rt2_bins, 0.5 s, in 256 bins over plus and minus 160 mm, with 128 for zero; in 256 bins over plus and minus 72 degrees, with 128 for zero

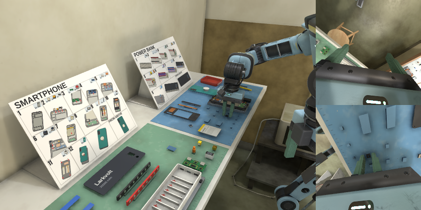R 390 -199 843, 0 0 -100, 94 -35 0, 20. L 290 389 1041, 0 0 -100, -25 97 0, 110. Base. Camera 530 855 1418, 16 -87 -46, -98 -17 0

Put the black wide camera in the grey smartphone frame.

0 128 128 128 128 128 128 223 128 128 128 128 128 128 0 128 128 128
